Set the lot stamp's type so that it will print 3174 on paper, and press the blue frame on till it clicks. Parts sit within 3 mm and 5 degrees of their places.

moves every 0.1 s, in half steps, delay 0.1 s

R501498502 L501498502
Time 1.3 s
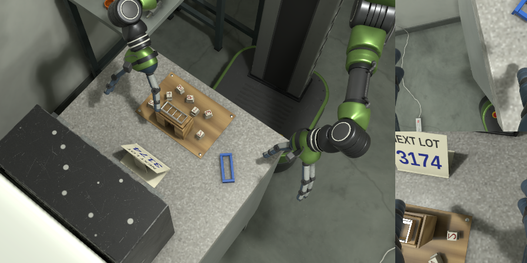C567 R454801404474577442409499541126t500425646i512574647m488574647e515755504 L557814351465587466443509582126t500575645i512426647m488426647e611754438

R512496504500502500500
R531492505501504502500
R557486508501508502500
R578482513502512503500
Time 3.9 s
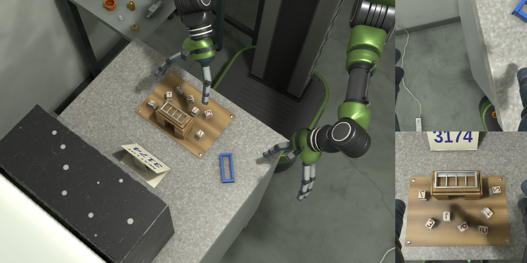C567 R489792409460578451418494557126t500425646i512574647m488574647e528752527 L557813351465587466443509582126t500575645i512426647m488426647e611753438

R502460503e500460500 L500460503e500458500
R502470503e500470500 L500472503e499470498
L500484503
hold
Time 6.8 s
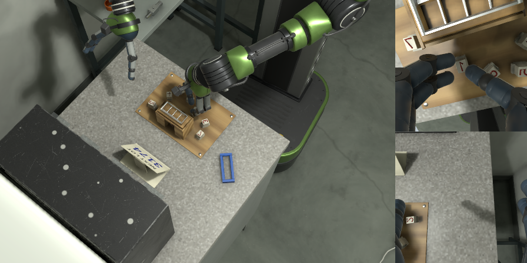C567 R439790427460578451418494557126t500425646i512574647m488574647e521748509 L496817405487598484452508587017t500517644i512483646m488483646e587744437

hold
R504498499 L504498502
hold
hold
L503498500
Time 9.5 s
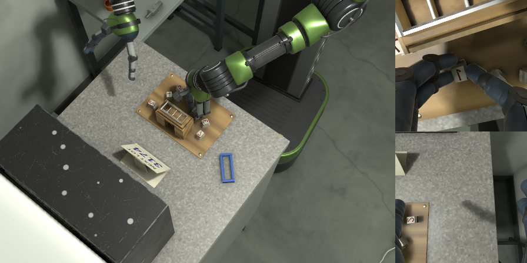C567 R439790427460578451418494557126t500425646i512574647m488574647e521748509 L496824405487598484452508587010t500514645i512487646m488486647e586743436

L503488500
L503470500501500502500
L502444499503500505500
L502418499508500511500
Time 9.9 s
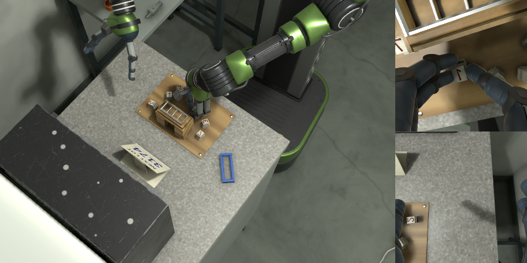C567 R439790427460578451418494557126t500425646i512574647m488574647e521748509 L496821405486598484452507587010t500514645i512488646m488486647e587743437

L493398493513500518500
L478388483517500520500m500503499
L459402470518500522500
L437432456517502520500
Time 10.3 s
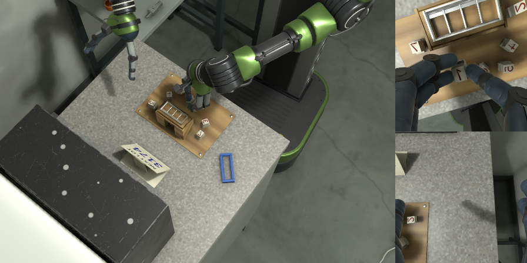C567 R439790427460578451418494557126t500425646i512574647m488574647e521748509 L493805403476597492451495587010t500514645i512488646m488486646e589744436

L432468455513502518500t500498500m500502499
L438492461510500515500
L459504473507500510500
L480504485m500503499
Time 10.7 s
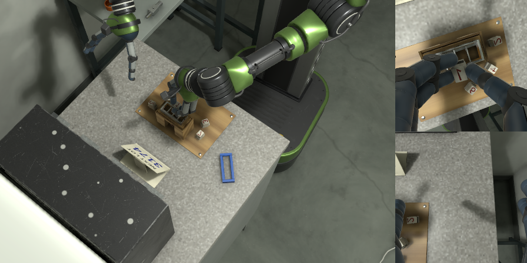C567 R439790427460578451418494557126t500425646i512574647m488574647e521748509 L482801397468595499453485587009t500513645i512488646m488486646e581740429

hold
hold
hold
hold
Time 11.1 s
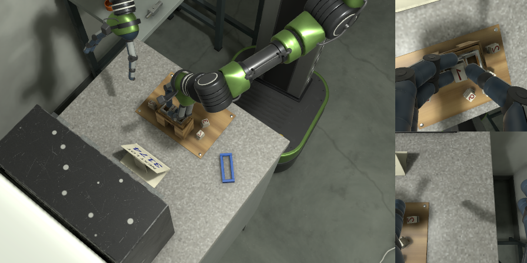C567 R439790427460578451418494557126t500425646i512574647m488574647e521748509 L481802396467595499453484587009t500513645i512488646m488486646e579739428

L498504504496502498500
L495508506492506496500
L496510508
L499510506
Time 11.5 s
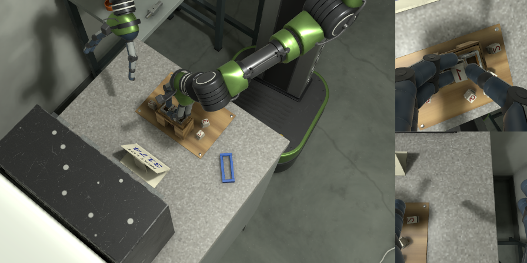C567 R439790427460578451418494557126t500425646i512574647m488574647e521748509 L480803397469595497455488588009t500513645i512488646m488486646e578738428

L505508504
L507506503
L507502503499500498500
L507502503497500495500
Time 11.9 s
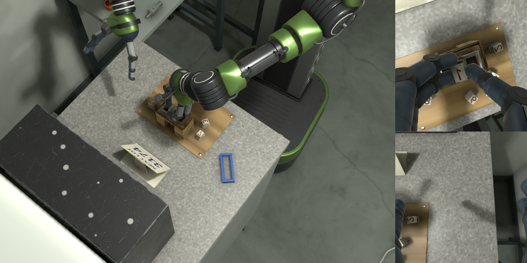C567 R439790427460578451418494557126t500425646i512574647m488574647e521748509 L481804397469595497455489589009t500513645i512488646m488486646e578738428

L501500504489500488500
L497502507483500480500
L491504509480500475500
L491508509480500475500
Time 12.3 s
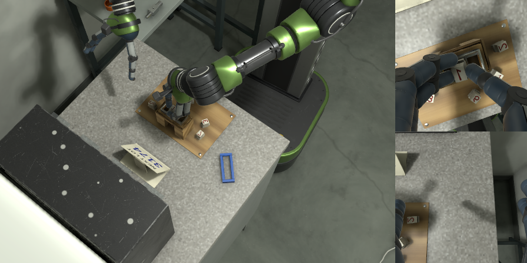C567 R439790427460578451418494557126t500425646i512574647m488574647e521748509 L480805398478597490455499589009t500513645i512488646m488486646e576737429

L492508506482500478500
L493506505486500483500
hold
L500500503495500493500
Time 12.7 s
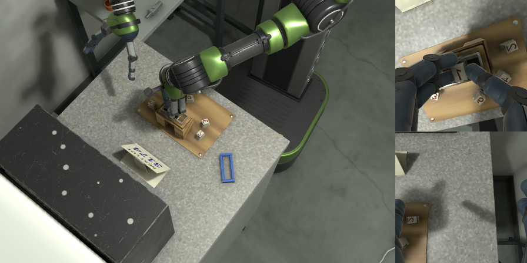C567 R439790427460578451418494557126t500425646i512574647m488574647e521748509 L479806398488598481455511589009t500513645i512488646m488486646e571735430

hold
R503498500
hold
hold
Lt500499500m500501500
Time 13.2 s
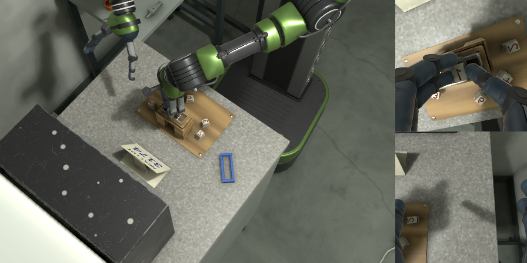C567 R439790427460578451418494557126t500425646i512574647m488574647e521748509 L479806398489598481455513589010t500514646i512488646m488486647e570735430

Lt500501500m500501500
Lt500502500i500498500m500498500
Lt500503500i500497500m500497500
Lt500504500i500495500m500496500
L503500500t500507500i500494500m500494500
Li500494500m500496500
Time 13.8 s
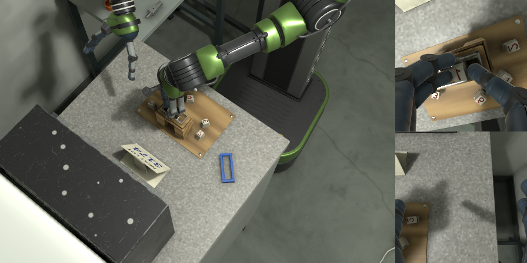C567 R439790427460578451418494557126t500425646i512574647m488574647e521748509 L479806398489598481455513589018t500518646i512483646m488482647e570735430

hold
Lm500499500
Li500499501
L504490502500502500500t500501500
L506474501501506502500
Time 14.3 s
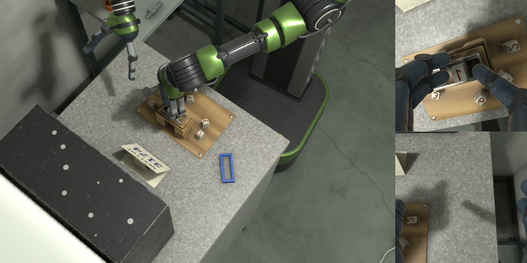C567 R439790427460578451418494557126t500425646i512574647m488574647e521748509 L479806398489598481455513589025t500521645i512479646m488479647e570735430

L510458498500514503500
L517448493500524503500
L531454485500534503500
L545470478501540504500
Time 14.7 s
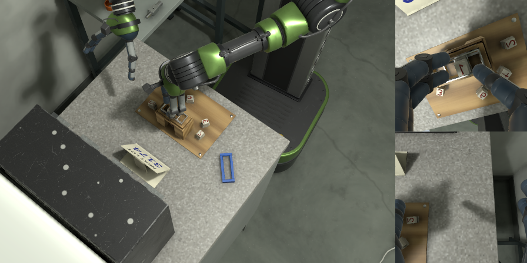C567 R439790427460578451418494557126t500425646i512574647m488574647e521748509 L480800398487597482463512592026t500522645i512479647m488479647e572736430

L558492471501544504500
L566512468501546504500
L566524468502548503500
L564532469502548503500
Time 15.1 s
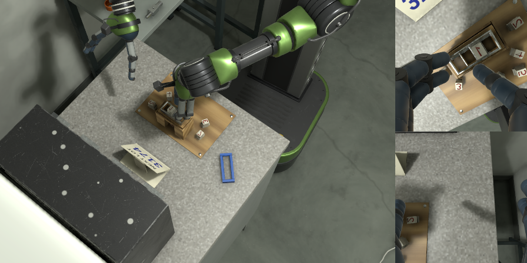C567 R439790427460578451418494557126t500425646i512574647m488574647e521748509 L489799393480597486486511598026t500522645i512479647m488479647e577738428

L561538472502548503500
L556546472502548503500
L549550475502546503500
L541556481502546503500
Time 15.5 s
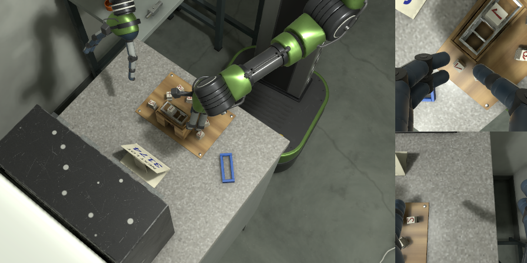C567 R439790427460578451418494557126t500425646i512574647m488574647e521748509 L498806388475597493512510599026t500522645i512479647m488479647e579738424

L530556486502540503500
L518554495501534502500
L510542498501524502500
L506526501
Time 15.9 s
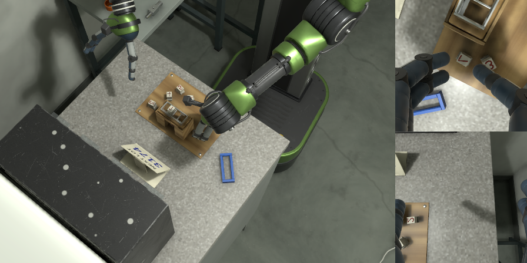C567 R439790427460578451418494557126t500425646i512574647m488574647e521748509 L502815386473596500533509594026t500522645i512479647m488479647e576735421

hold
hold
hold
hold
L503498500497508502500
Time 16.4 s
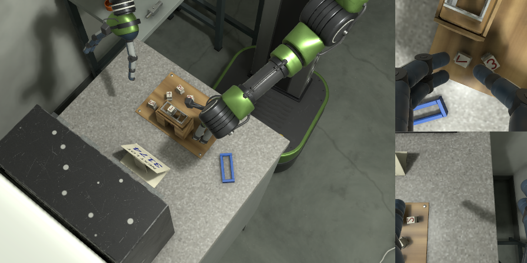C567 R439790427460578451418494557126t500425646i512574647m488574647e521748509 L502817386473596502537509592026t500522645i512479647m488479647e575734420

L503496500496518505500
L503494500494528509500
L503490500492536513500
L504490499492540516500
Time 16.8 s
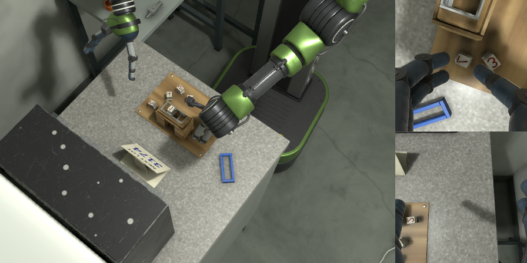C567 R439790427460578451418494557126t500425646i512574647m488574647e521748509 L502817386470595502546512588026t500522645i512479647m488479647e576735420

L504488502493544517500
L504490502494544516500
L501490502495544518500
L500494503495544518500
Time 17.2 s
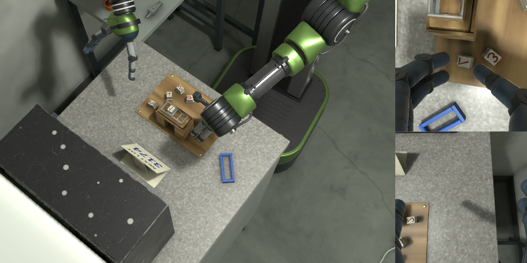C567 R439790427460578451418494557126t500425646i512574647m488574647e521748509 L502815386462592507564521574026t500522645i512479647m488479647e577736421

L498496504497544520500
L497498507498542518500
L497500507500540517500
L499506506500534514500
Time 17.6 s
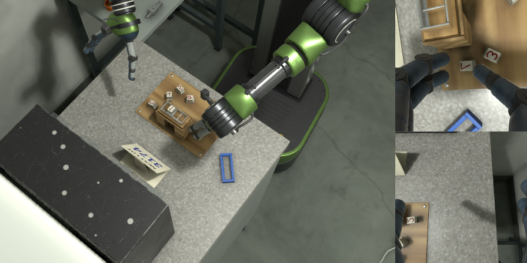C567 R439790427460578451418494557126t500425646i512574647m488574647e521748509 L501815387455588516577529557026t500522645i512479647m488479647e577735420

L501512504500526510500
L502510503500516507500
hold
L503502500
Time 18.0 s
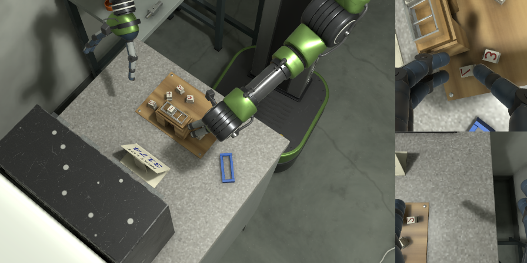C567 R439790427460578451418494557126t500425646i512574647m488574647e521748509 L501816388453585522582533546026t500522645i512479647m488479647e576734419

hold
hold
hold
L500510500
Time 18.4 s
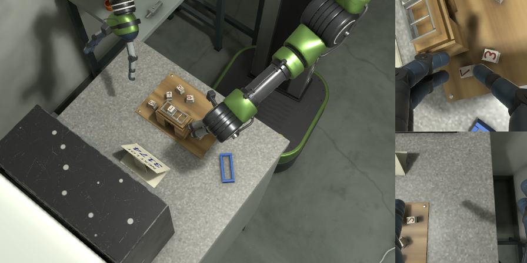C567 R439790427460578451418494557126t500425646i512574647m488574647e521748509 L501817388453585523583534545026t500522645i512479647m488479647e576734419

L500522500498500501500
L500532500
L501534502
L504530502
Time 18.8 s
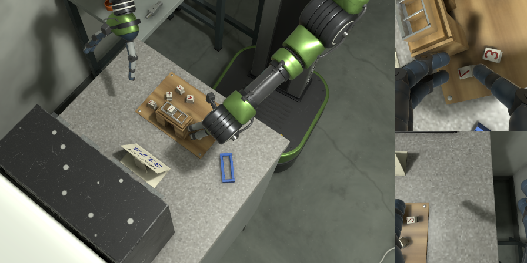C567 R439790427460578451418494557126t500425646i512574647m488574647e521748509 L500821387453585522582534545026t500522645i512479647m488479647e574733417

L504522502
L503512500
hold
hold
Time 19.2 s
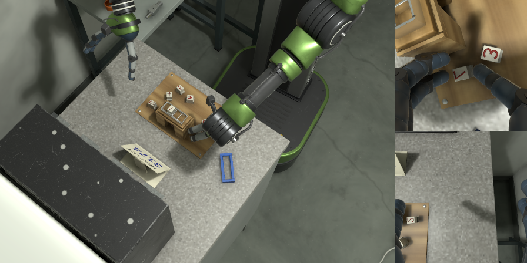C567 R439790427460578451418494557126t500425646i512574647m488574647e521748509 L501824388452585522582534545026t500522645i512479647m488479647e572731416

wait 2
Lt500495500i500506500m500505500
hold
Lt500495500m500505500
Lt500498499i500502499m500501499
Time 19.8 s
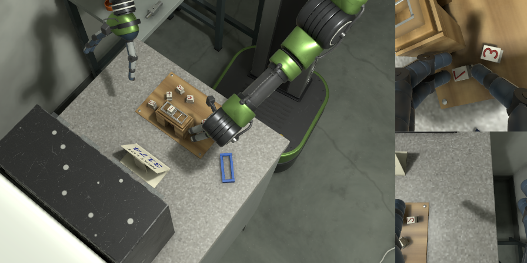C567 R439790427460578451418494557126t500425646i512574647m488574647e521748509 L501824387453585522582534545018t500518645i512484647m488483647e572731416

Lt500497499i500503499m500502499
Lt500499500m500501500
Lt500498500m500502500
hold
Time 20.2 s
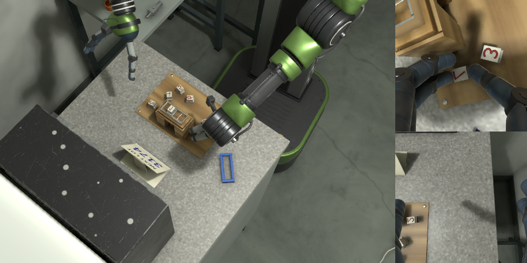C567 R439790427460578451418494557126t500425646i512574647m488574647e521748509 L501824388453585522582534545014t500516645i512486646m488484646e572731416

Li500501500
hold
L503488500
L503468500501498502500m500502500
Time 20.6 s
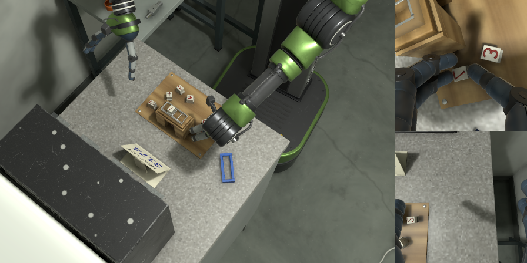C567 R439790427460578451418494557126t500425646i512574647m488574647e521748509 L501824387453585522582534545013t500516645i512487646m488484646e573732416

L503440500505498507500
L501412502510496510500
L495392506514496517500t500498499i500501500m500503499
L479380512517496520500
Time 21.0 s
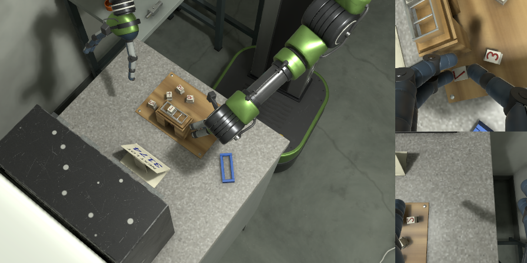C567 R439790427460578451418494557126t500425646i512574647m488574647e521748509 L500812388448582524580536548013t500516645i512488646m488485647e578736420

L459396522518496522500
L433428533518496522500
L428468536515496518500
L439502531512496514500
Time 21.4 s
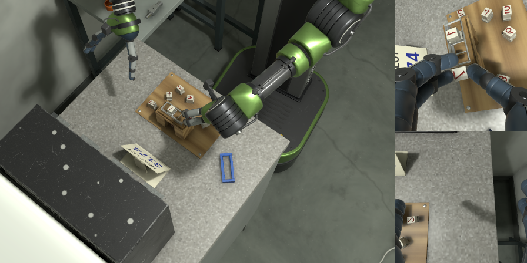C567 R439790427460578451418494557126t500425646i512574647m488574647e521748509 L491799392439573530574540554012t500515645i512488646m488485647e578736420

L461516520509498509500
hold
hold
L501502502
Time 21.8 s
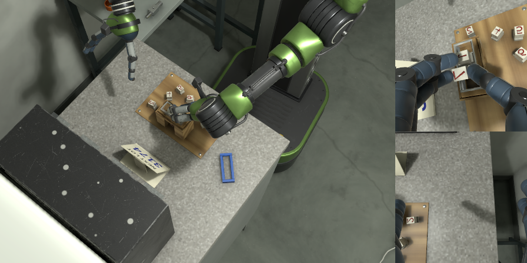C567 R439790427460578451418494557126t500425646i512574647m488574647e521748509 L486801394436570532573540556012t500515645i512488646m488485647e575734419

hold
hold
L500504503497498502500
L497508507492498503500
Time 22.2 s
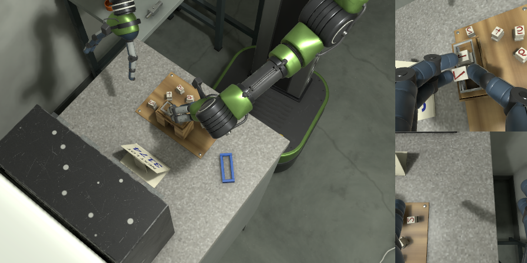C567 R439790427460578451418494557126t500425646i512574647m488574647e521748509 L486802394436570532572541556012t500515645i512488646m488485647e575734419

L497512507
L499512506
L504508502
L507506503
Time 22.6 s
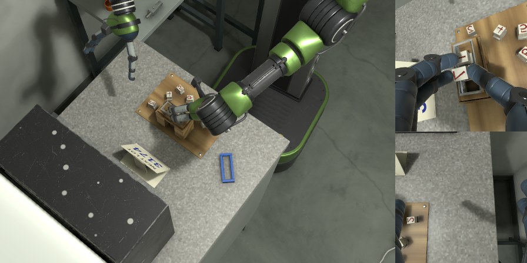C567 R439790427460578451418494557126t500425646i512574647m488574647e521748509 L485804395435570530572543555012t500515645i512488646m488485647e575734420

L508502501499500498500
L507500503497500495500
L501500504490500490500
L497502507485500482500
